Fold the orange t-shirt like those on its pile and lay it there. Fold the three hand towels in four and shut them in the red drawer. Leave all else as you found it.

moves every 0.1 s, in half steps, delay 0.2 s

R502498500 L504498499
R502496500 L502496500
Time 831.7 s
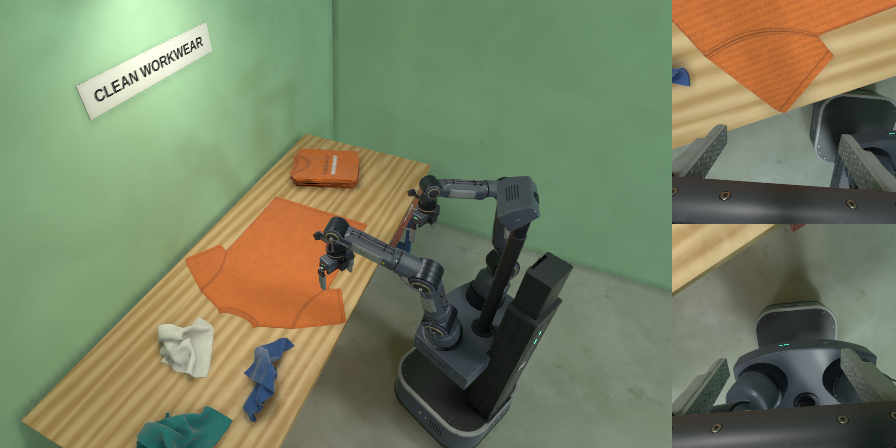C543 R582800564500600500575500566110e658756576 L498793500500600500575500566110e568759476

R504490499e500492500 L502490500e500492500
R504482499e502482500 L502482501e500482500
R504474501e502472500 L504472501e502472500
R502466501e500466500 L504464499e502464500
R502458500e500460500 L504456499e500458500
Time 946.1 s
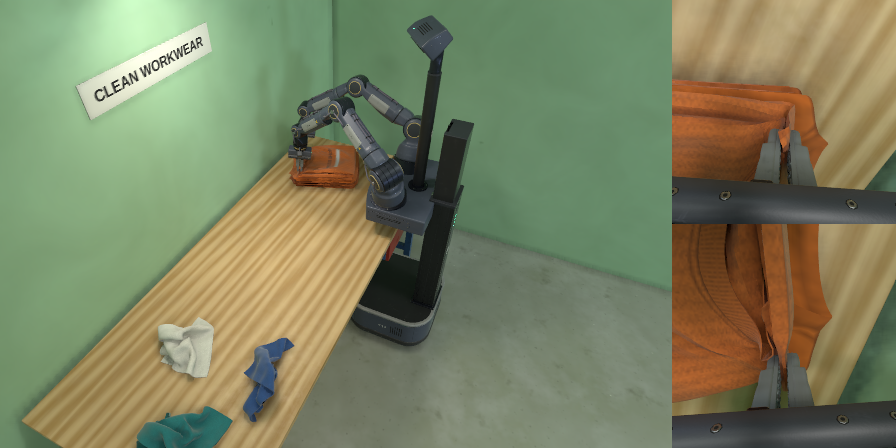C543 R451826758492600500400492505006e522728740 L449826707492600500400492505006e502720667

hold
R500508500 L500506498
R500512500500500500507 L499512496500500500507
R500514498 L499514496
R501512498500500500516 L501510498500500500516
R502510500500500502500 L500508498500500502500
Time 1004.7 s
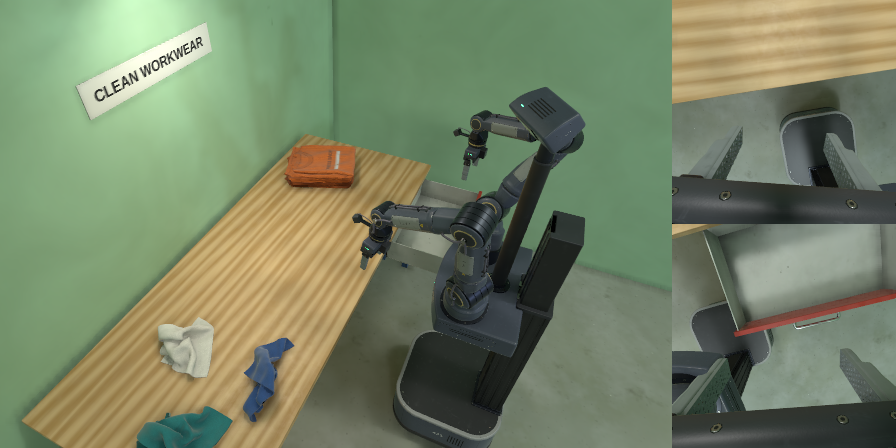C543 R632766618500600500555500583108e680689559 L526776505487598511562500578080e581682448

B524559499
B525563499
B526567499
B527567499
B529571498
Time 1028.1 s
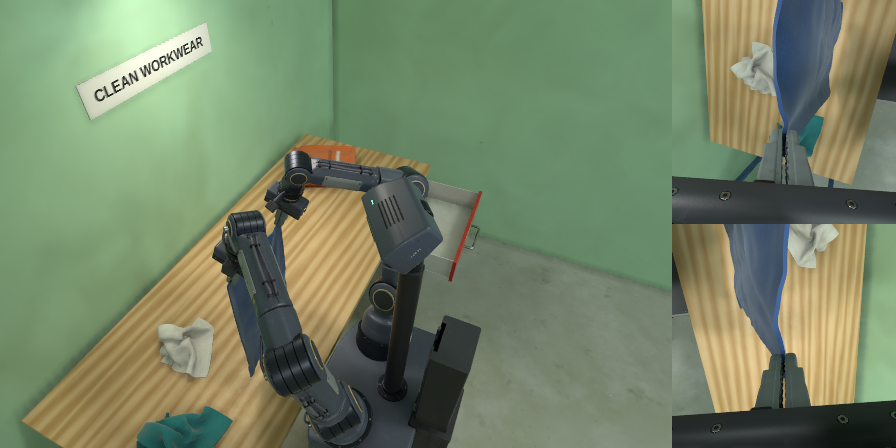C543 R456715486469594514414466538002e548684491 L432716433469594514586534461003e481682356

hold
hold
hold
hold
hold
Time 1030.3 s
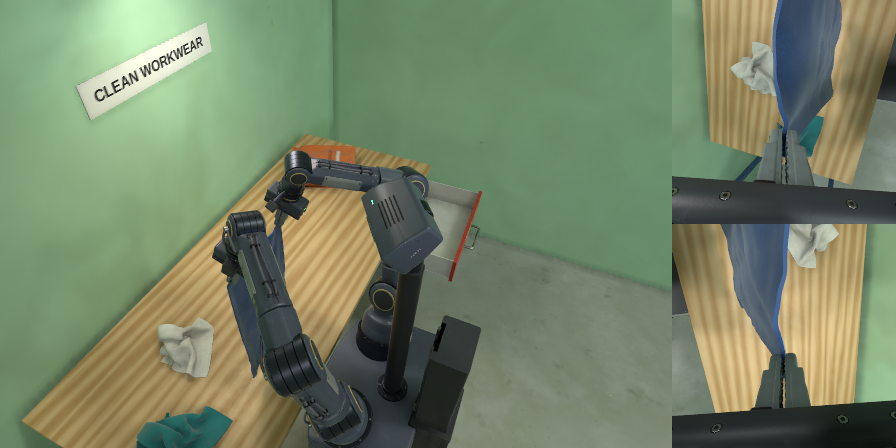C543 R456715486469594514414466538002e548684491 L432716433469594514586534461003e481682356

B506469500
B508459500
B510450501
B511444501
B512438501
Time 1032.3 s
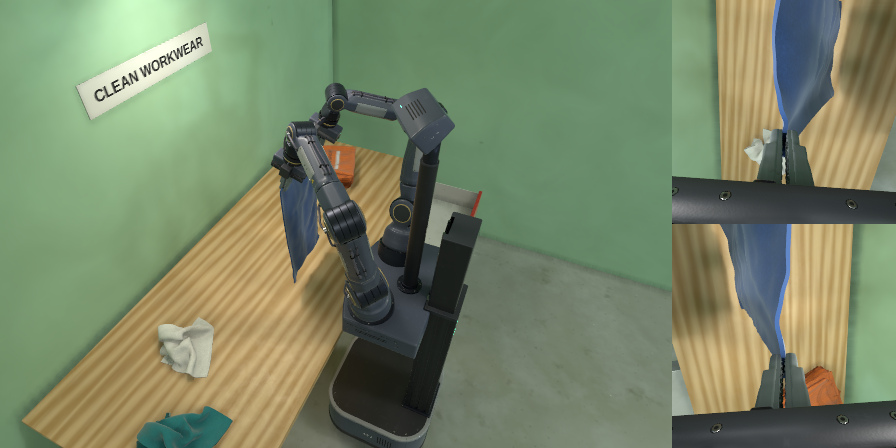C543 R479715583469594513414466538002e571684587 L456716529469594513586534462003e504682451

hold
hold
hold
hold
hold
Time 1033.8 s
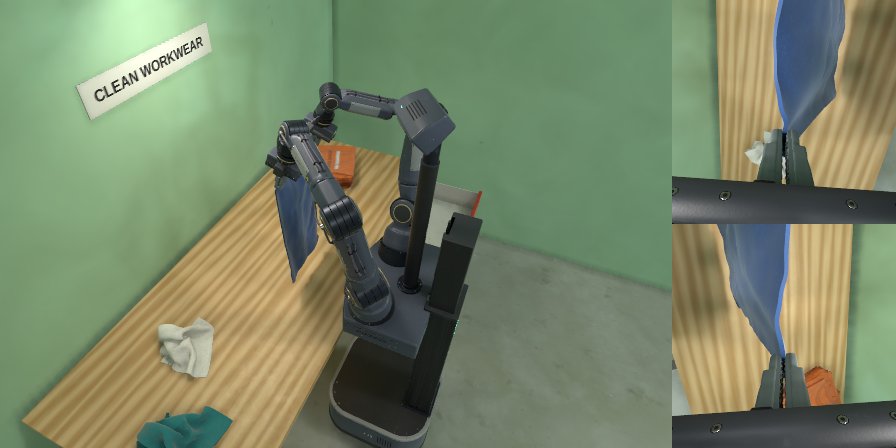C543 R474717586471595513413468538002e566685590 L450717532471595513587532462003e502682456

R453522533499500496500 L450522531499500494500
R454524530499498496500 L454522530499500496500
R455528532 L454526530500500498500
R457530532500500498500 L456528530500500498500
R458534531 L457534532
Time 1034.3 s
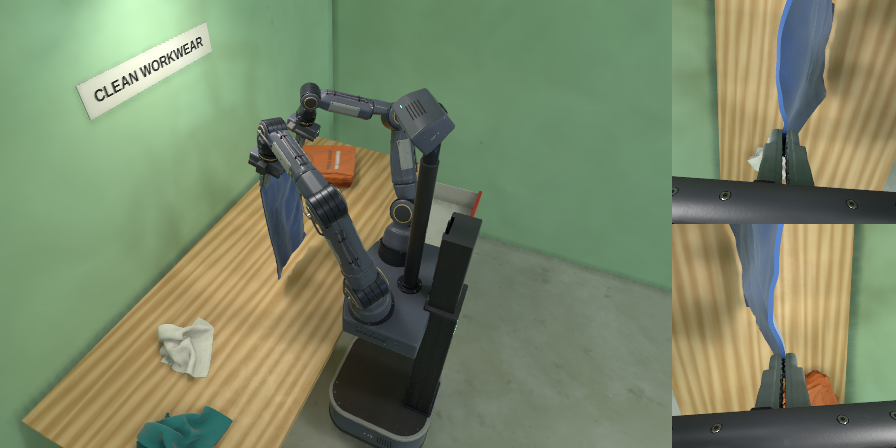C543 R461723595476596510412473539002e551689597 L436723541476596511588526461003e493684469

R461536526 L462536528
R472530522 L472532522
R485518512 L485520512
R495508503 L495508505
L500502500
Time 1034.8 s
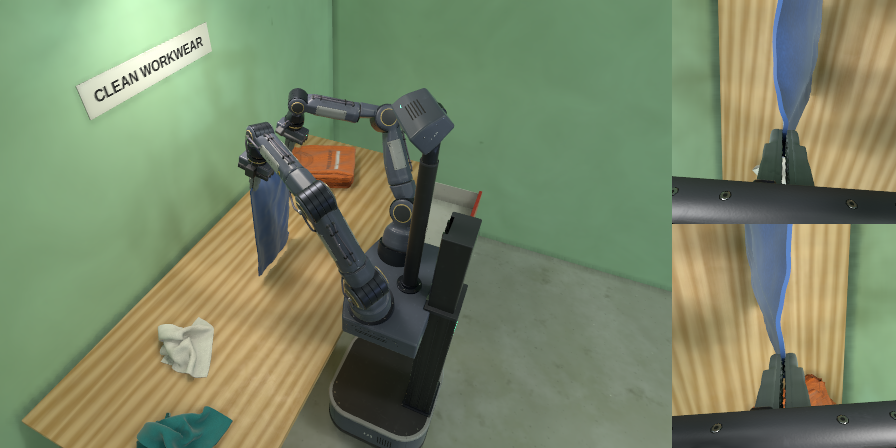C543 R451732602476597511412474539002e541693600 L426731548477597510588525461003e486688479

hold
R502498500
hold
hold
hold
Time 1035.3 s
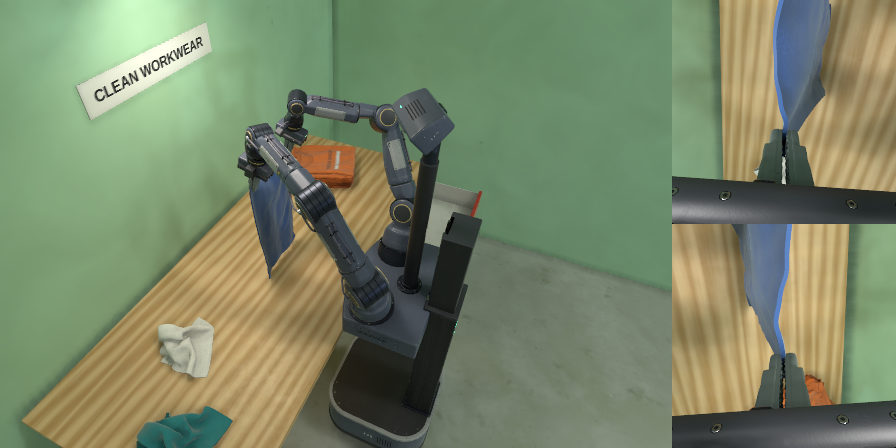C543 R450732602476596511412474539002e540693601 L426732549476597511588526461003e485688480

hold
hold
hold
hold
hold
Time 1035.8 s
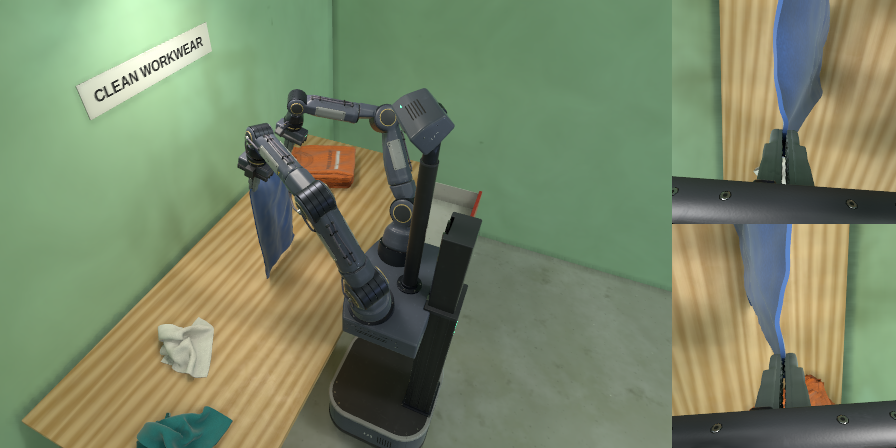C543 R450732602476597511412474539002e540693601 L426732549476597511588526461003e485688480

hold
hold
hold
R507508496 L507508496
R513518493 L511518493
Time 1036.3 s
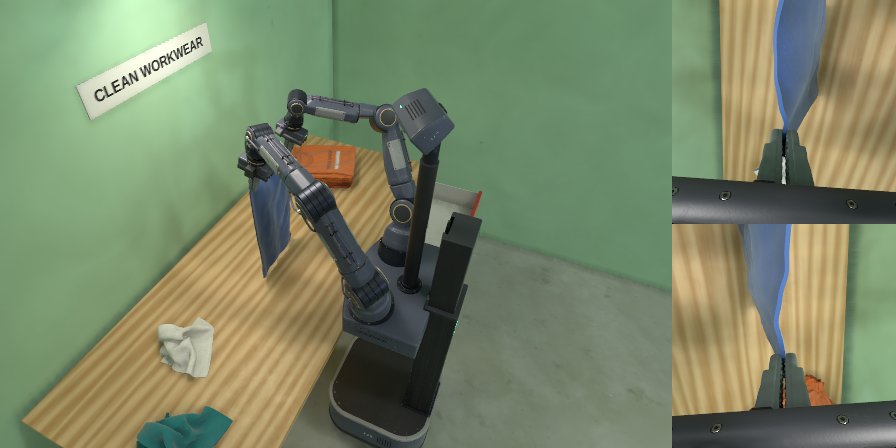C543 R450732602476596511412474539002e540693601 L426732549476597511588526461003e485688480

R518528491 L516528492
R520532489 L520532489
R524538488 L526538487
R528538487 L528538487
R531538486 L531538486500500502500
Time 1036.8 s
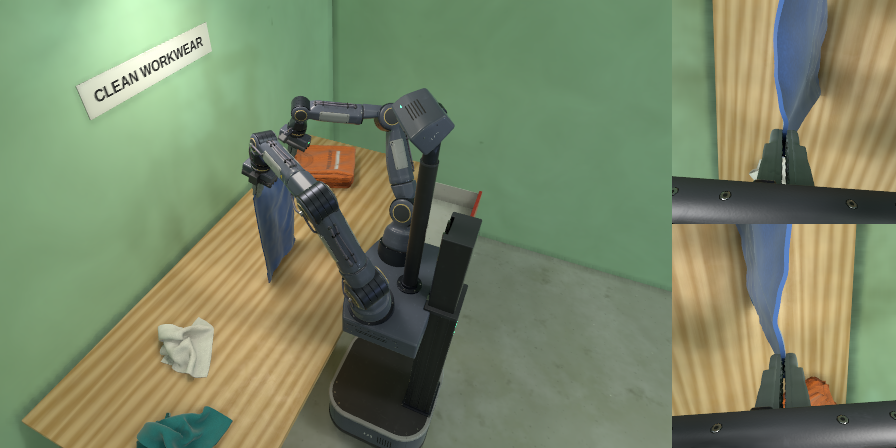C543 R453739601476596511412474539002e544692601 L429738547476597511588526461003e487687477

R531534486500500502500 L531534486
R535532485 L535534483501502504500
R535530485501500504500 L535532483
R537530482 L537532482503500503500
R537532482501498504500 L537530482
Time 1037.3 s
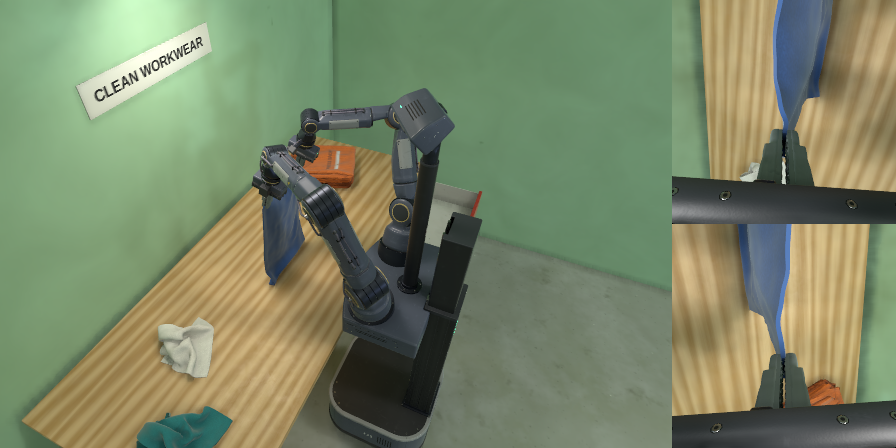C543 R461748598475596511412473539002e553690599 L437748544474596511587528460003e490685470

R539532482 L539530482500500502500
R541530481502500501500 L541528481500500502500
R539528482503500503500 L539528482501500504500
R541530481 L540530479503500503500
R541530481501500504500 L539528482
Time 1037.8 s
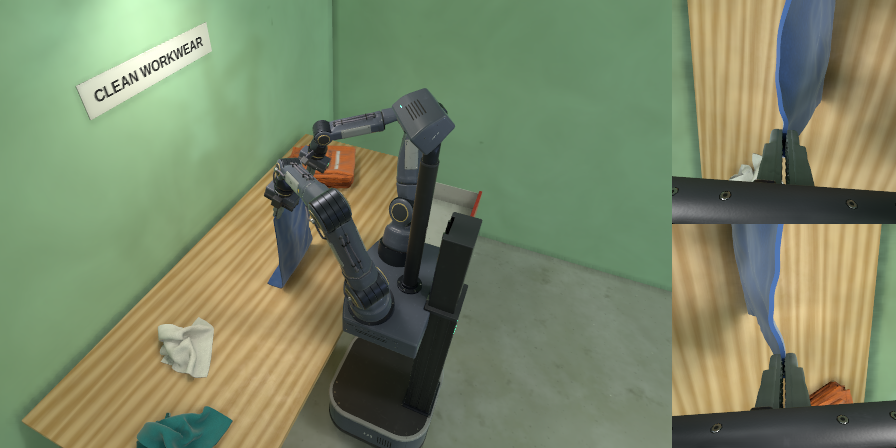C543 R470756593472595512413470539002e562687595 L446756540472595512587530461003e495683464

R539530482 L539530482500500502500
R537530482500500502500 L539530482501500504500
R537530482500498502500 L539530482
R539530482 L539530482
R539530482 L539532484
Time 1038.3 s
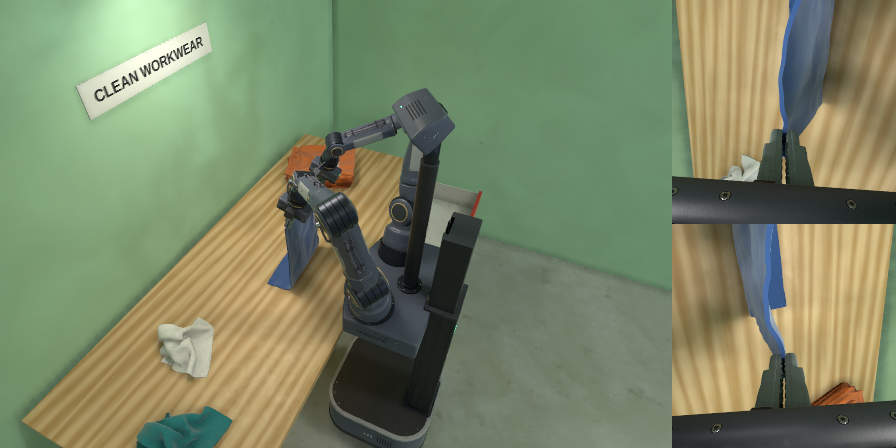C543 R480765589470594513414467539002e571684589 L456764535469594514586533461003e499682459

R539532482500500498500 L537534484
R539532482 L537532484500500498500
R539532482500500498500 L539534482499500496500
R539532482500500498500 L539532482499500496500
R539532482499500496500 L537532482499500496500
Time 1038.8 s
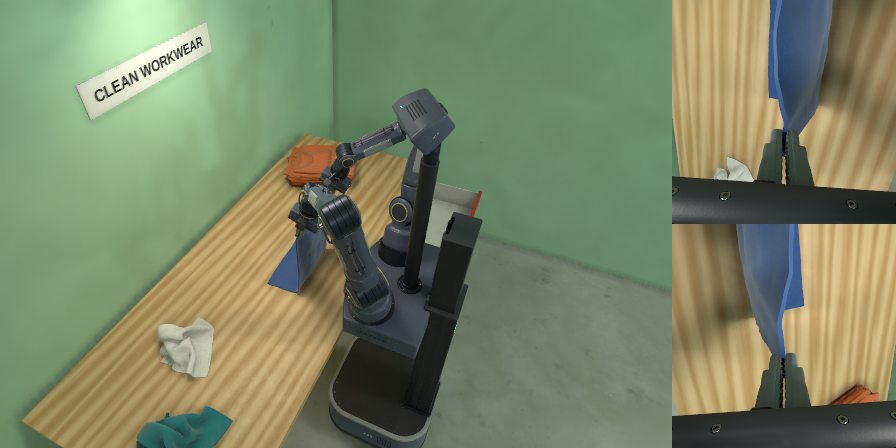C543 R489773585470595513414467538002e577683584 L465773531470595513586533462003e501682457

R539532482 L537532482
R537532482499498496500 L537534482497500497500
R537534482 L539534482
R537534484499500496500 L539534484499500496500
R537534484 L539534484
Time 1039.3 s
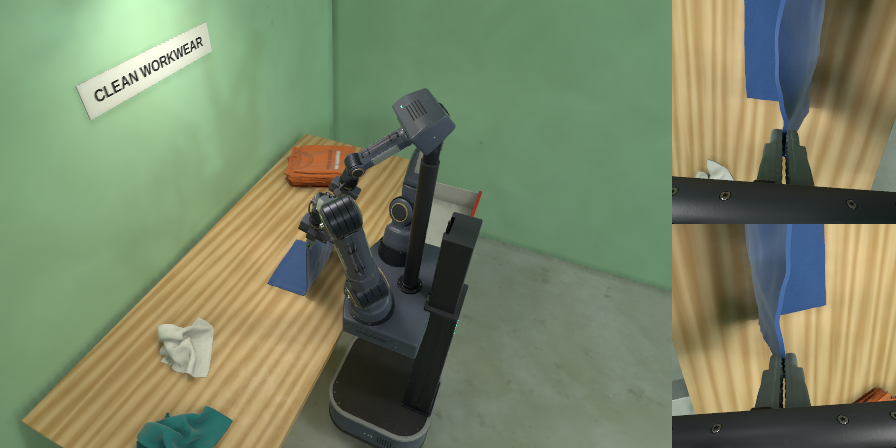C543 R499782581473595512413470538002e580683581 L474782527473596512587530461003e502681456

R537534482497500497500 L537534482499500496500
R535532483 L537532482
R533530485 L533530485
R528526487500500498500 L530526486500500498500
R522518490 L522520488
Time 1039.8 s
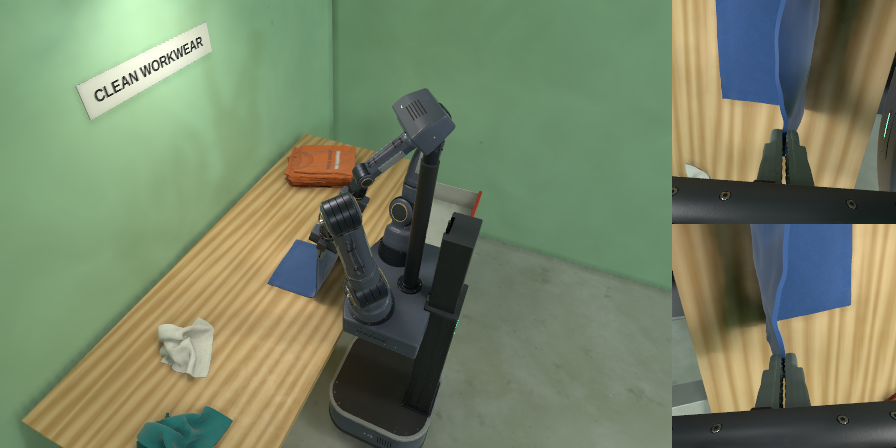C543 R508791577475596511412473539002e581683580 L483790523475596511588527461003e502681459

R515512492500498498500 L515512492500500498500
R509506496500498498500 L509506496
L504502499500500498500
hold
hold
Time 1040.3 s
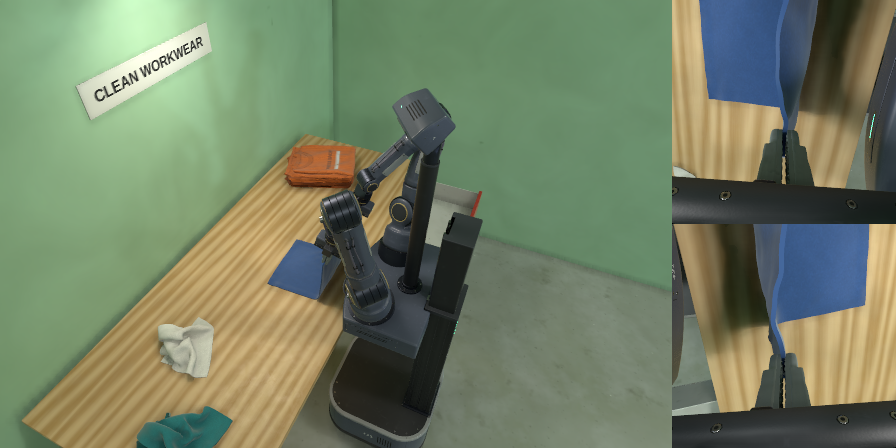C543 R512794575476597510412474539002e581683580 L488794521476596511588526461003e502681461

hold
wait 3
R492502502499500494500 L492500500497500497500
R483504506496498491500 L485502504496498491500
R474508511494496485500 L473506507494498483500
R468508512493496481500 L469508508493496479500
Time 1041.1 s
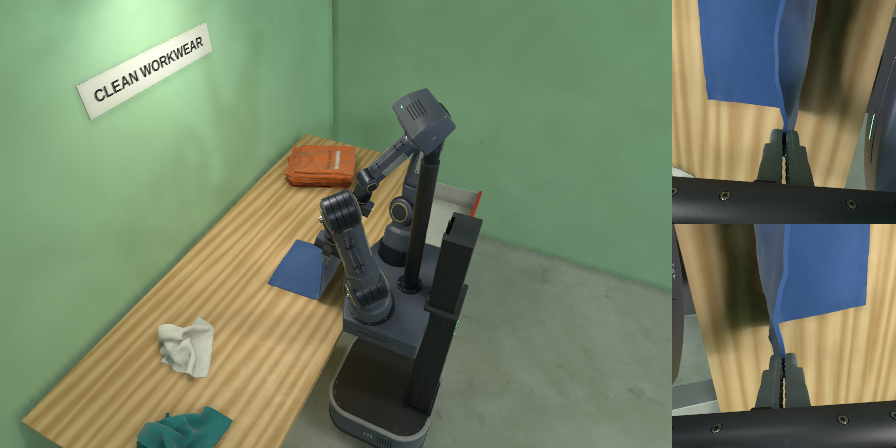C543 R512795575477597510411475539002e579683582 L487794521477597510589525461003e501681461

R464508513492496477500e426526575 L463508508490496478500
R462508514490496476500e426532575 L463510509490496478500
R461510516490496478500 L461512510490498478500
R460512514493498479500 L463512509491498480500
R460514514493500481500 L463512509494498483500
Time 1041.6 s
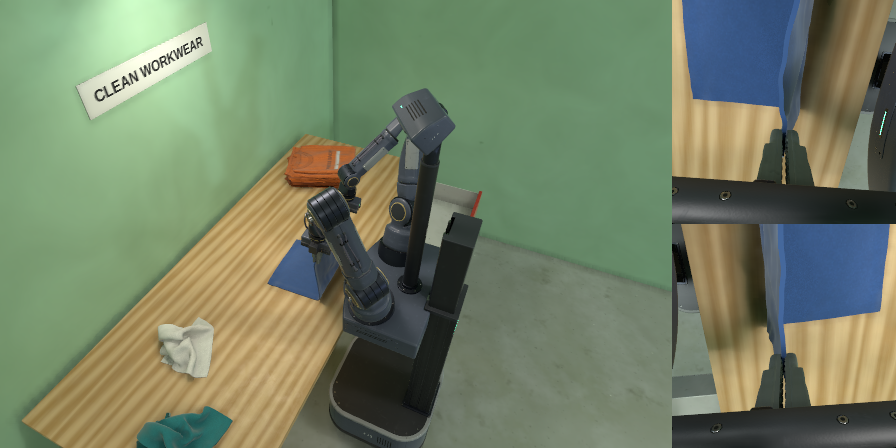C543 R503797578494600502407494537002e563688598 L479797524495600502592506462003e493684467

R460516514494500483500 L461514510494498485500
R461518516494500483500 L461518510494500485500
R463520516494500485500 L463520509494500483500
R462520514494500485500 L463520509494500483500
R462520514494500485500 L463520509494500485500
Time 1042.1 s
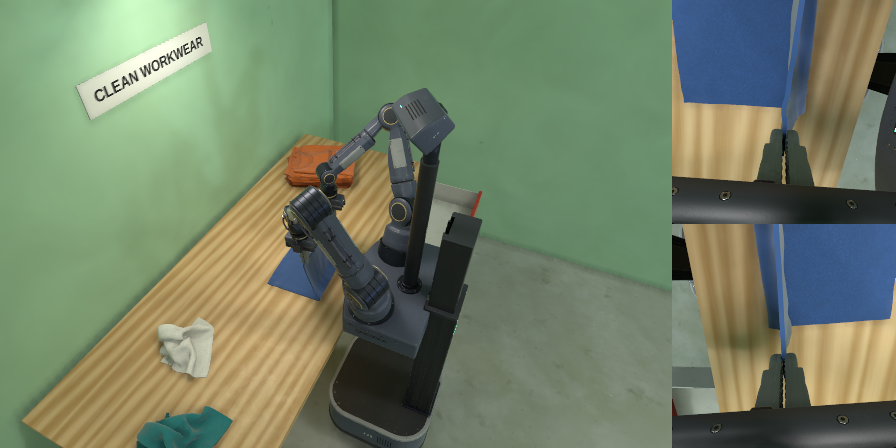C543 R492801583511599495408512536002e546698609 L468800527511599496592488464003e481689474

R462520514496500483500 L463522509494500485500
R465522515496500485500 L465522509495500487500
R464524513497500486500 L466524511495500487500e463538534
R467526515495500487500 L466524511495500489500
R466526513495500487500 L466528513495500489500
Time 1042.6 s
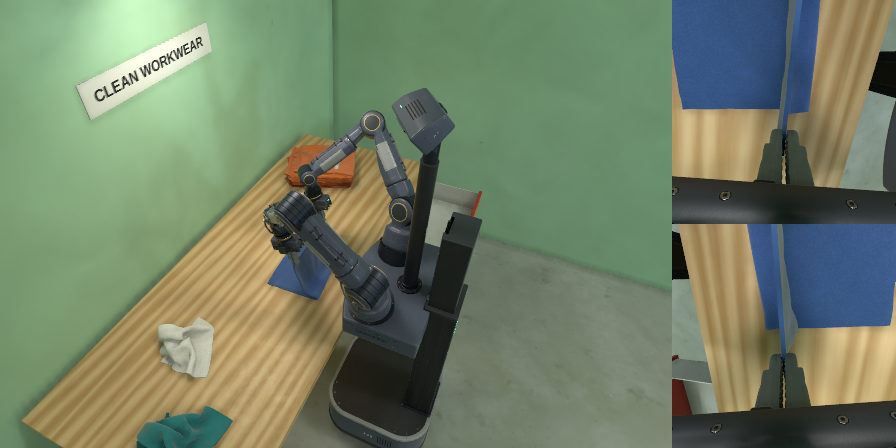C543 R482806587525596490410527535002e531709614 L459806530525596491590473465003e469698481

R466528513495500489500 L466530511495500489500
R468530512497500488500 L468530510495500487500
R469530514497500488500 L470530512495500487500
R468530512497500486500 L470532512495500489500
R468532512495500487500 L472534511495500489500
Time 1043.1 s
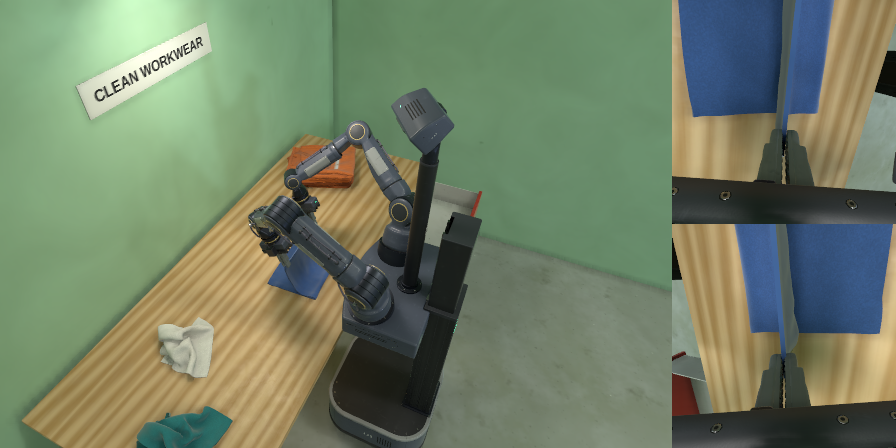C543 R473814590535593486414538534002e518720616 L450813533535593486586462466003e460709489

R470534512495500489500 L471534509496500491500
R470534514498500490500 L473536509496500491500
R472534513498500492500 L473536509496500493500
R472536511498500492500 L473536509496500493500
R473538509498498492500 L475538508496500493500
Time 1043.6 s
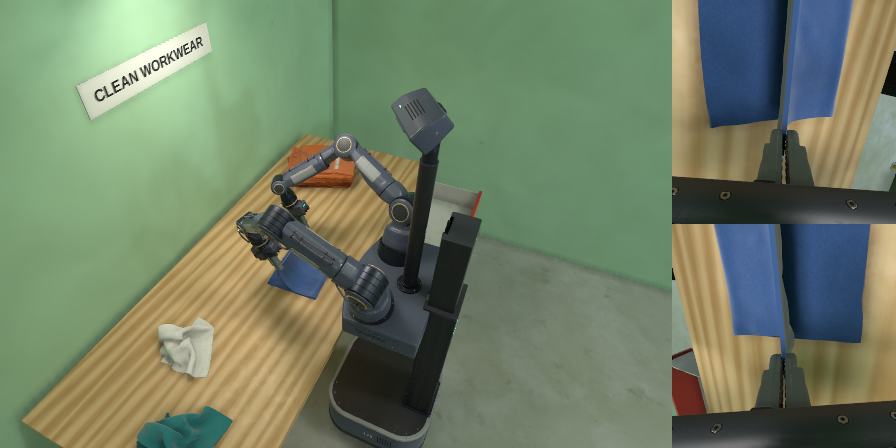C543 R465822594545588482418548532002e507734614 L442822536545588483582452468003e453724495

R477540508498498492500 L477540506498500492500
R480540509498500492500 L481540505498500492500
R482542509497500495500 L483542506499500494500
R485540506499500496500 L487540505497500497500
R490534502499500496500 L488534503
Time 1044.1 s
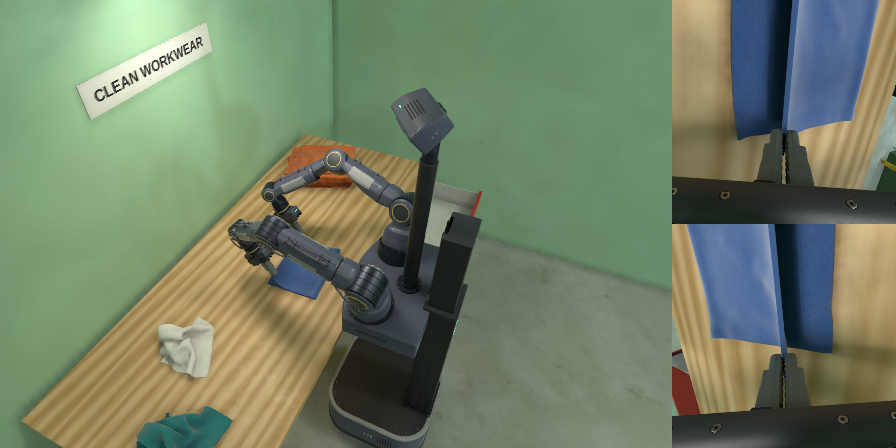C543 R458833597551584480422554531002e498748610 L435832539551584480578445469003e448739501

R494526501 L492524502500502498500
R496518501500500498500 L496518501
R500508500
L501502498
hold
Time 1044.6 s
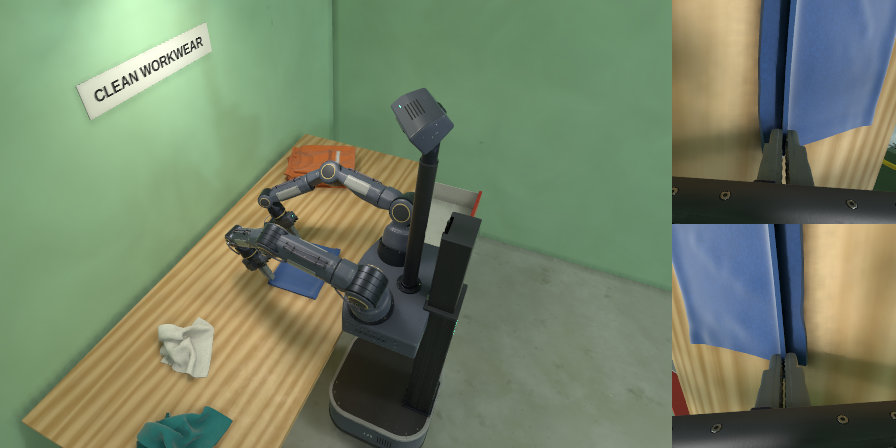C543 R454841598553582479424557530002e494758606 L432841540553582479576443469003e447750504

R502498500
hold
hold
R505496497500500500514 L506496499500500500507
R507494496500500500516 L508494498500500498515
R508494498 L508492498
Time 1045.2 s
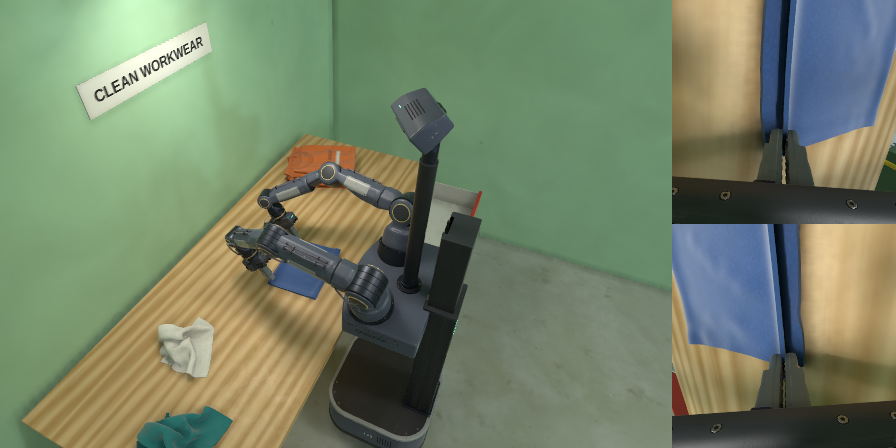C543 R454841598553582479424557530002e494758606 L432841540553582479576443469003e447751504

R506494499500500500520 L505494497500500500519
R500494500 L501494498
R494494501 L494494501
R485496504 L483496506
R479496505500500500504 L479496507500500500523
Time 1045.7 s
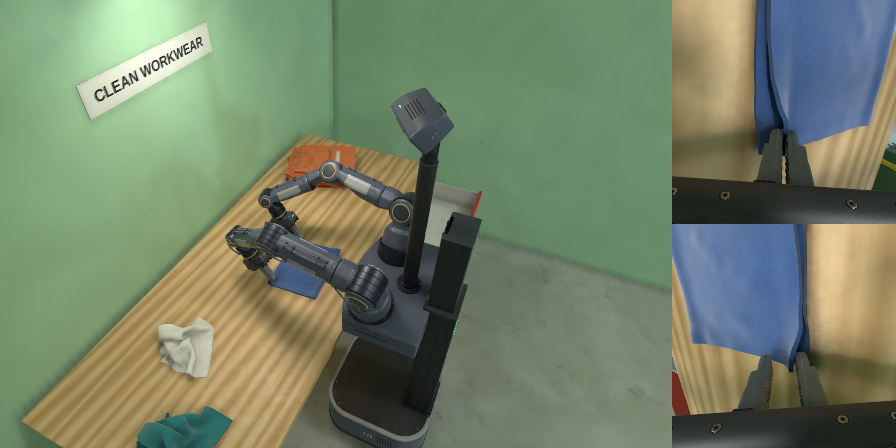C543 R455840598553582479424557530022e494757607 L433840540553582479576443469003e447749504

R475492506 L475492508
R477484508500500500504 L477486508500500500507
R481472507 L479474507
R485464506 L485466506
R493472504 L493472504
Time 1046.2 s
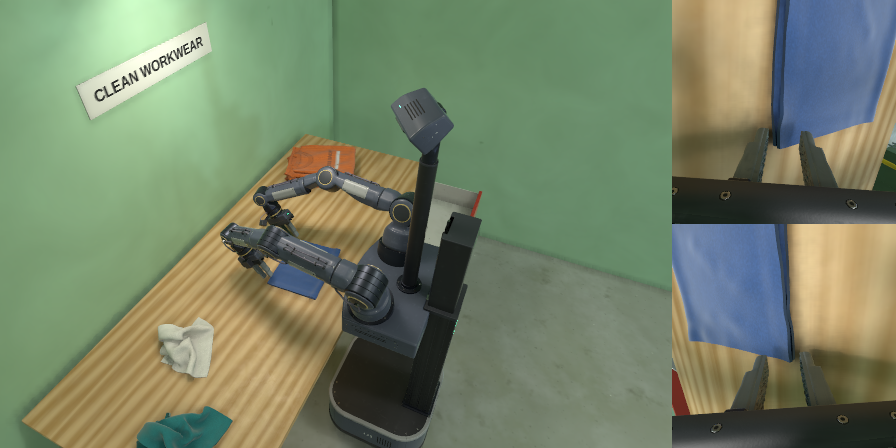C543 R449839600553582479424557530030e491762601 L427838542553582479576443469030e448755506

hold
R501498498
hold
hold
R508490500503504503500 L500490500501496504500
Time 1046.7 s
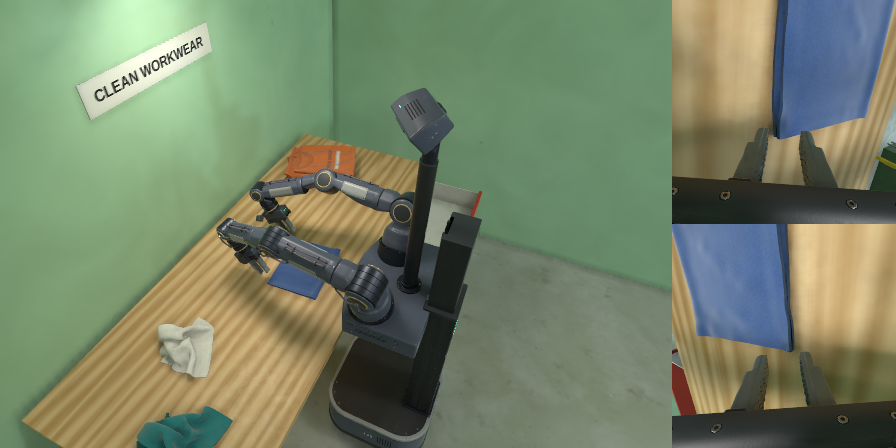C543 R447834601553582479424557530030e489762599 L425834543553582479576443469030e448755507

R513482501504510507504 L501480504502490508504
R517470502506518509500e535450549 L501470510503484512500
R521466501507522511500e542440549 L502466514502482514500
R523462500508526515500e550430551 L500462516502480516500
R526462497508526515500e553430544 L503462518504478515500
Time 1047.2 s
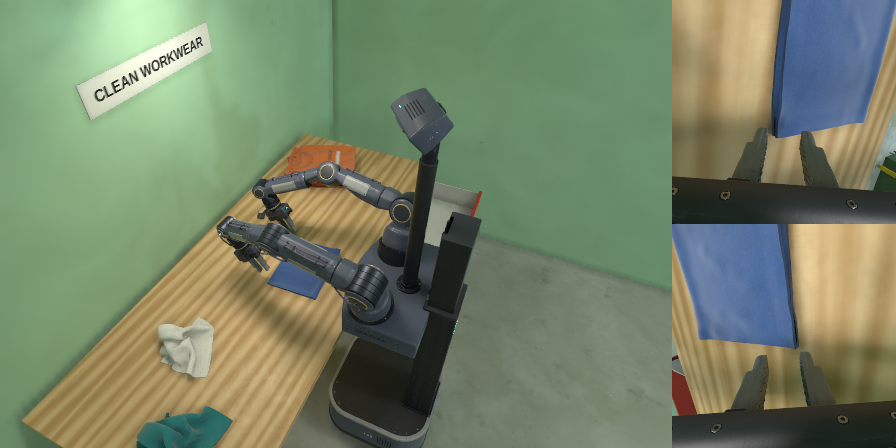C543 R449831601549584478424554536034e493755605 L425831544551584483580446474034e448749505

R526464497508526515500e553438538 L505464521504476515500
R526468495508526515500 L508470523504476515500
R530472494509528512500 L508474525502474516500
R532478490508530508500 L512478524502474514500
R536482489510530506500 L518480529499472513500
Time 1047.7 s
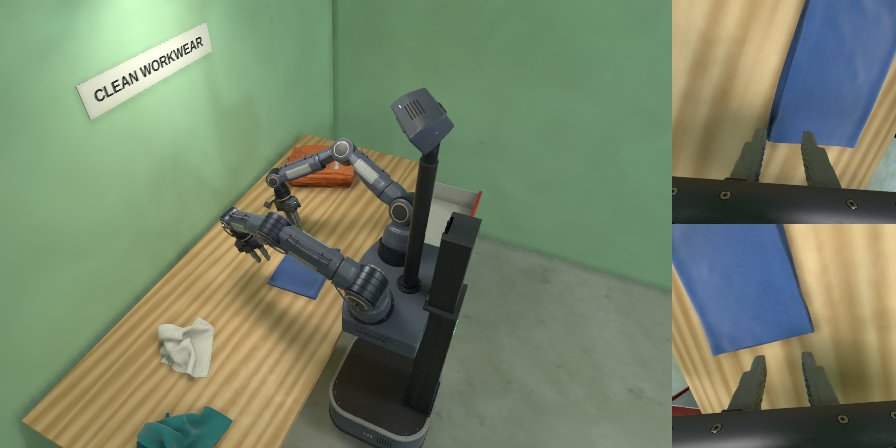C543 R454822601532591475428541557034e508737616 L425822550541591494591459490034e450734502

R542482487510530506500 L523482531499470511500
R544482485510528506500 L528482536499472511500
R547482484510530506500 L530482538497470511500
R549484483510530506500 L535484541497470511500
R549486483507530504500 L535486541498470509500
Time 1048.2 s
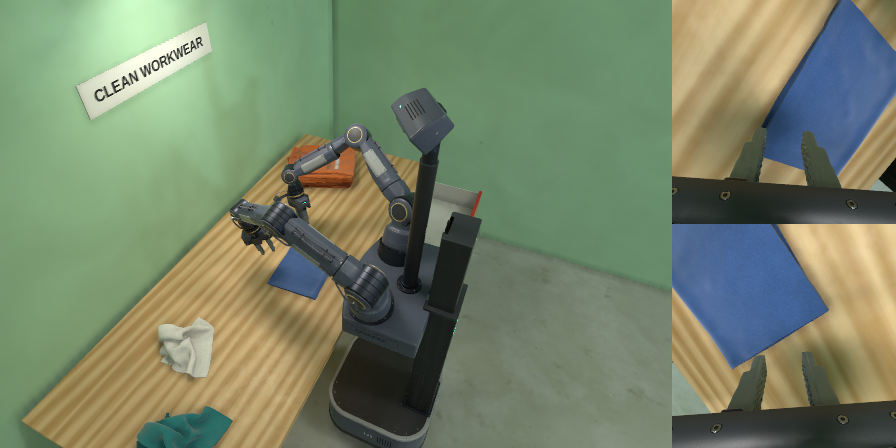C543 R464818598520595476444531577034e520722618 L430817558531595503594469513034e456724502

R551486481507530504500 L538486542498470509500
R548486479509530504500 L540486541497470511500
R546488480510530506500 L538488542497470511500
R545492482510530506500 L536492542499470511500
R539494484509528504500 L531496540499472511500
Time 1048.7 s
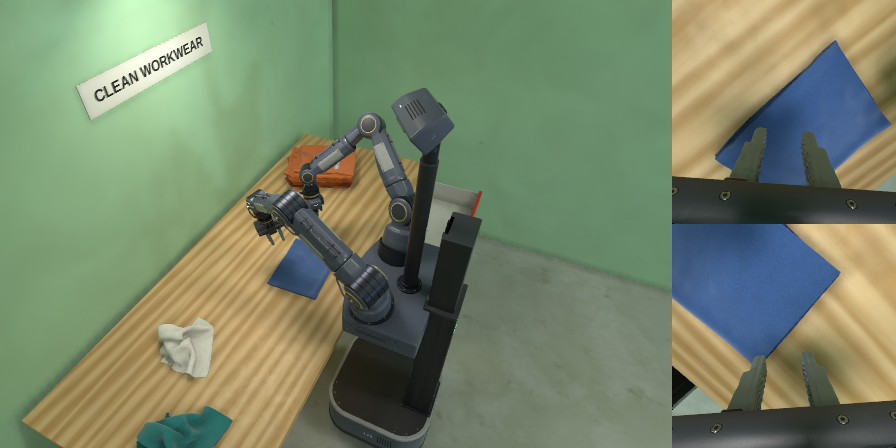C543 R476814594509598480466522591034e532709615 L439814569521598507590478539034e464717508

R535496483509528502500 L529498540496472509500
R533498483507528502500 L528500538494470508500
R533502485504528501500 L526502537492470508500
R531506484504528499500 L525506535492470508500
R530508482504528499500 L524508535492470508500
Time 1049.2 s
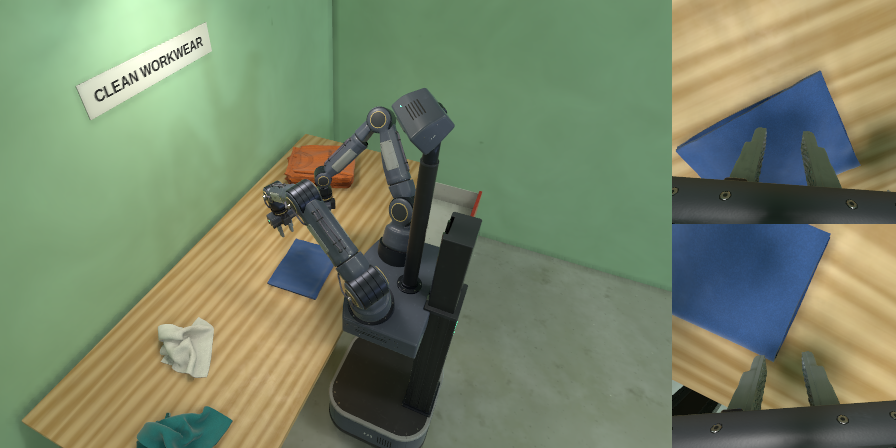C543 R486813590501599487490513599034e539700609 L447813580510599507578487562034e474715517

R528510480504528499500e504492491 L524512535491470506500
R526512481504528499500 L524512535491472506500
R524514481504528499500 L522516536492472508500
R524516481504526501500 L521516534492472508500
R521516484504524499500 L520516530493474506500
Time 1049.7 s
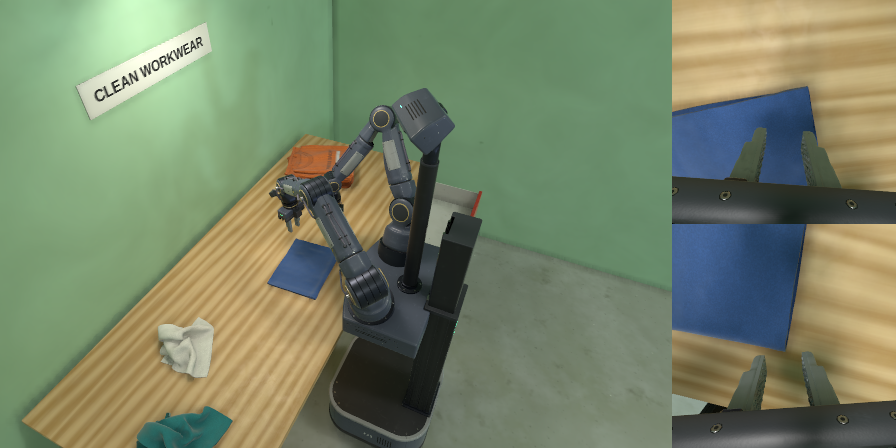C543 R493816586499599490516510598034e541697606 L453816589503600501559498581034e483719528

R515514486502520500500 L517514525495478505500
R512512489502516500500 L511512518497482503500
R508508492502510500500 L507506513497488503500
R505504495502506500500 L505504505
L502500501500498502500
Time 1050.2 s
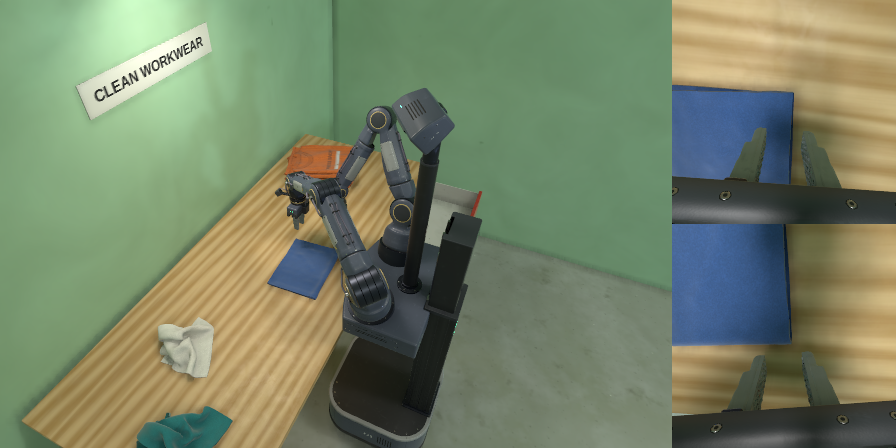C543 R498820583497600493535507593034e538695602 L457820597498600495540506591034e489728536

hold
hold
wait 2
L501498496
L499498496
L499498496
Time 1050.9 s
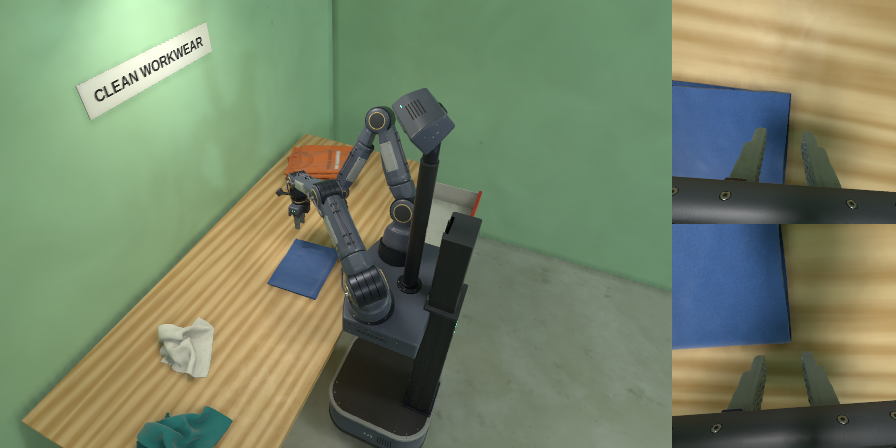C543 R498821582498600494537507593034e537695601 L457821598497600494537507592034e490729538

hold
hold
hold
R500508498498500500500 L500508498
R497520497 L499520496498500500500
R496536499497498503500 L497534495496498501500
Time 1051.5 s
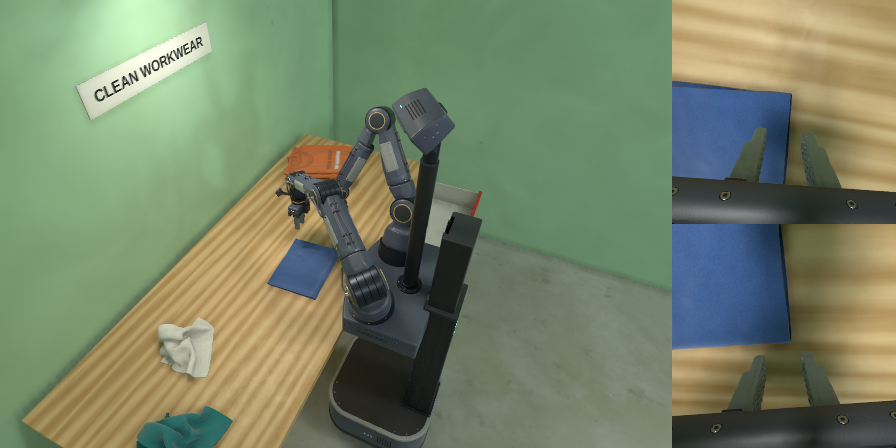C543 R498821582498600494537507593034e537695601 L457821598497600494538507592034e490729537

R495544497495498503500 L495542495494498501500
R496548499495498503500 L495548497494498501500
R495548497494498501500 L495550497495498503500
R497546497496498501500 L497548497497498503500
R499546496497498503500 L501546496497498503500
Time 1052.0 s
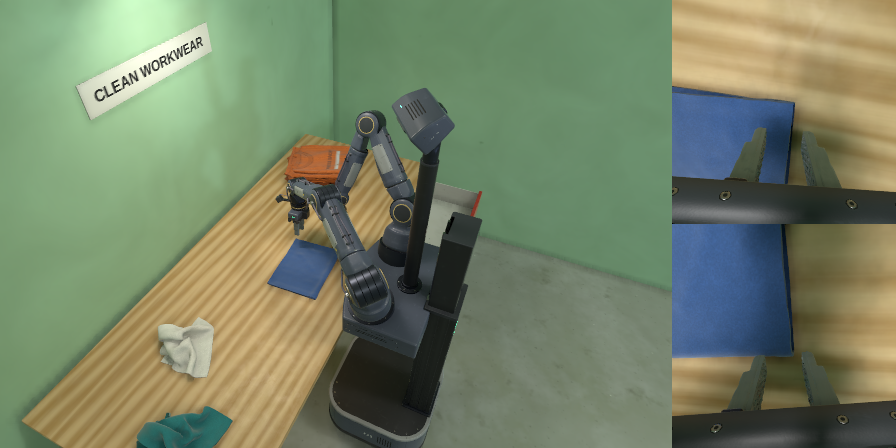C543 R497831582496599489536511593034e529701604 L456831598496599490536511593034e489737540

R500546498 L501546496
R501546498 L501548496
R500534498 L500534498500500500500
R500522498 L500520498
R501510498 L501508498
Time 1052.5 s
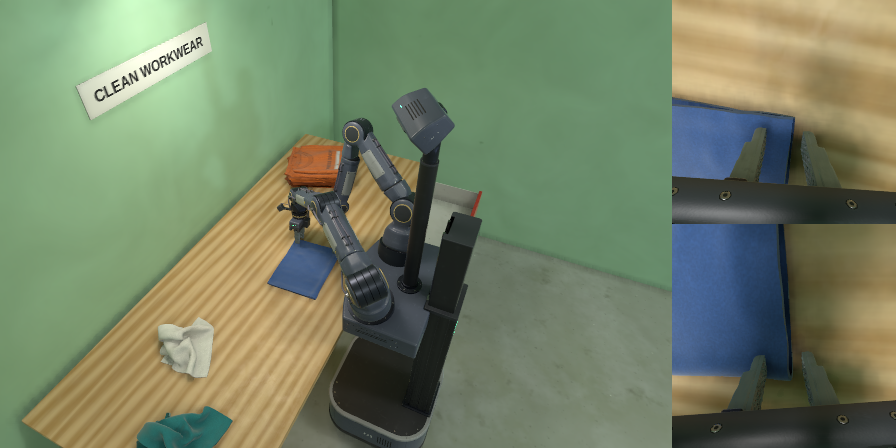C543 R496844582495599487534514593034e517709605 L456843598495599487535514593034e489747543

R501504498
hold
hold
R501504496498500500495 L501504496498500500496
R500504494496500501491 L500504494498500500491
R500504492 L498504492496500501500
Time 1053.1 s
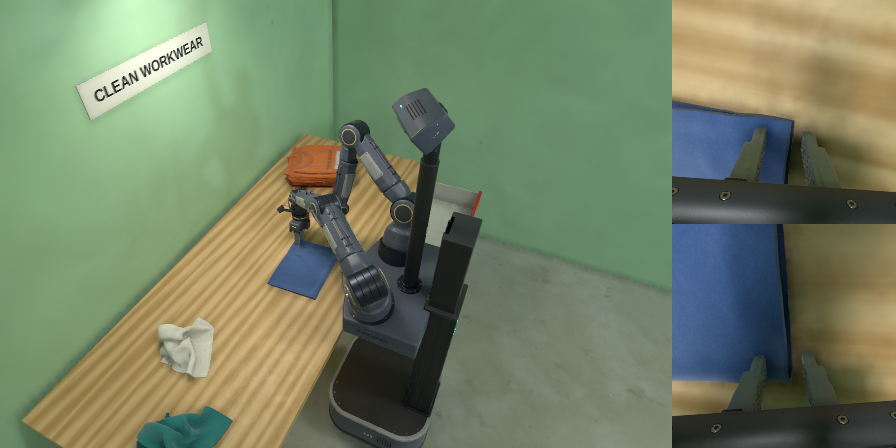C543 R496845582495599487534514593034e514711604 L455845598495599487535514593034e489749543

R499504490496502501487 L498504490496500501487
hold
R500504494496500501493 L500504492498500500495
R500504494496500501500 L500504492496500501500
R500504494496500501495 L500504492496500501494
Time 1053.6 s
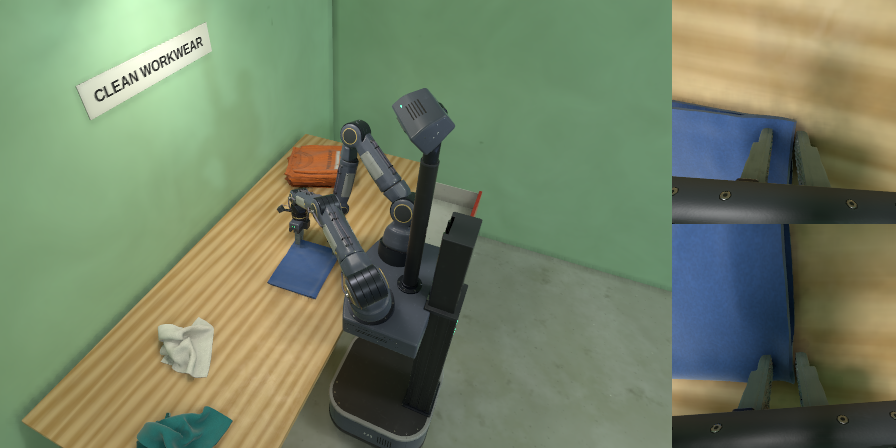C543 R496845581494599485535516592022e515712606 L455845597494599485535516592022e489750544

R500504492 L500504492
R500504494498500500496 L500504494498500500497
R500504494498500500500 L500504492496500501500
R501506496498500500497 L500506492496500501497
R501506496498500499500
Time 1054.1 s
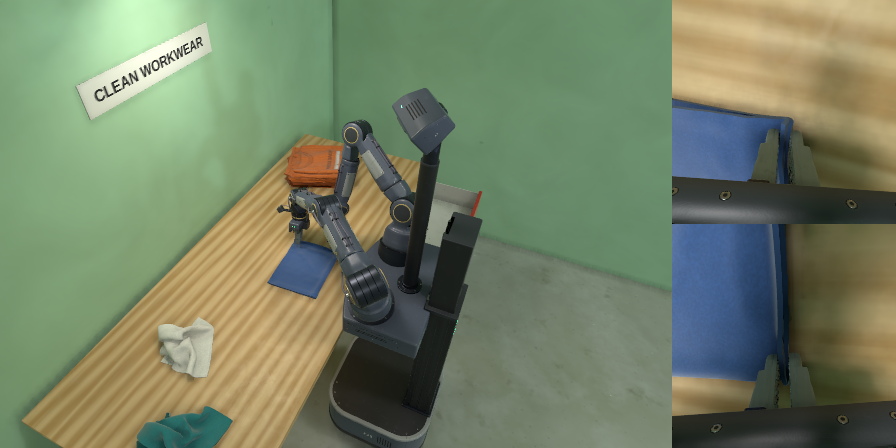C543 R495845580493598482534519592009e517713608 L455844596494598482535519592010e489751544

hold
hold
hold
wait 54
R503494495504500499500 L500496494504500499500
R501484496508500498500 L500484494508500498500
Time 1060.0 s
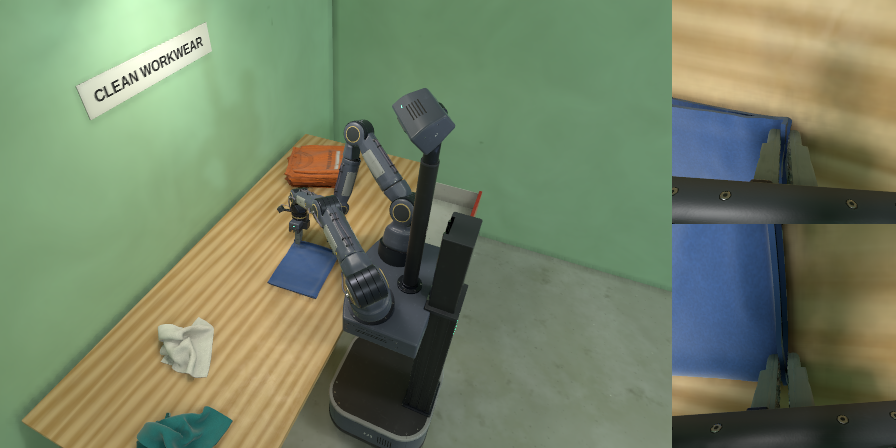C543 R495845580492598480534521592007e519714611 L454844596493598481534520592007e489751544

R500472492511500495500 L502470491511500495500
R499460490515500494490 L502460491513502495500
R499454488515500494500 L499454488515502494490
R497454482513500495500 L496452483514500497500
R495454479513500495500e514468465 L495454479514500497500
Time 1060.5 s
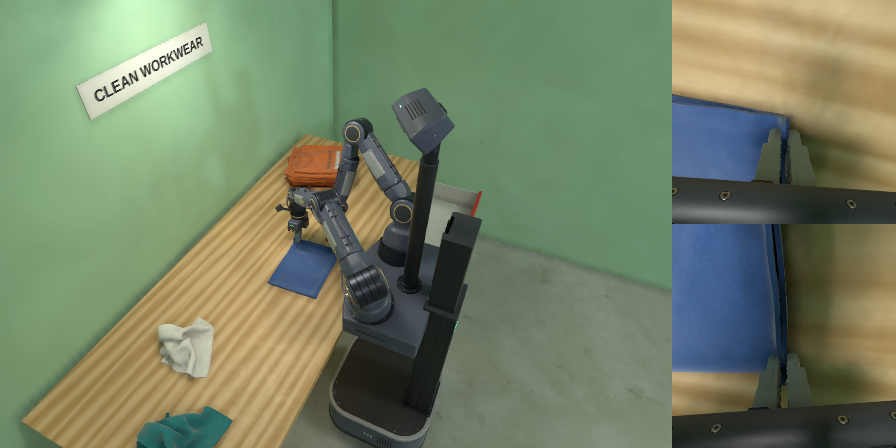C543 R495840579495599487535514593006e518707602 L454840595496599487535513593006e488742541

R492456475513500495500 L494454475511500495500
R491458471513500495500 L491456471511500495500
R490462470513500495500 L490462468511500495500
R489464466513500495500 L487464466513500495500
R488466462511500495500 L486466462513500495500
